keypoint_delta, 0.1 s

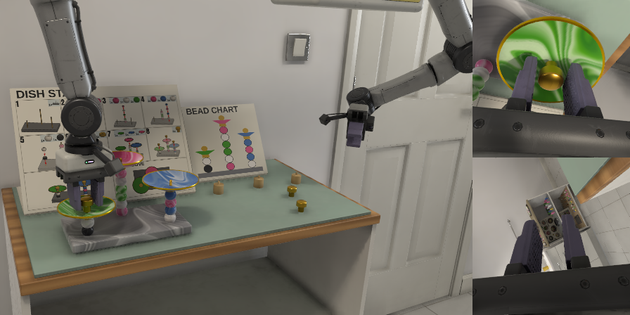R 352 334 1341, -26 44 -86, 13 90 42, 26. L -277 378 903, 0 100 0, -80 0 -60, 33. Base. Camera 1304, 2 29 96, 100 -5 0

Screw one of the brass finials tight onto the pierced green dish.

R500500500 L500499500519500484482500515 B500500500
